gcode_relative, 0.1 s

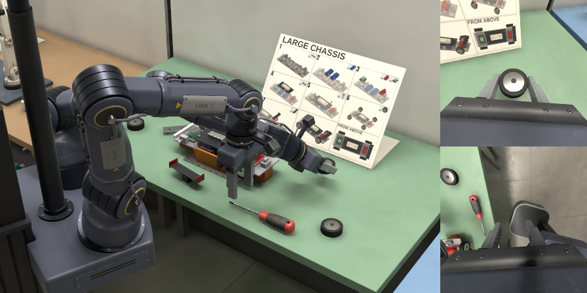R 311 -331 217, 0 0 -100, -93 -36 0, 48. L 675 -185 64, 80 0 -61, 0 -100 -1, 55. Base. Camera -327 -1349 1101, 42 73 -54, 86 -51 -1

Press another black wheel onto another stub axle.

T2 G91 G1 X-0.5 Y2.5 Z6.0 A-0.2 B0.6 C0.0 S45.4
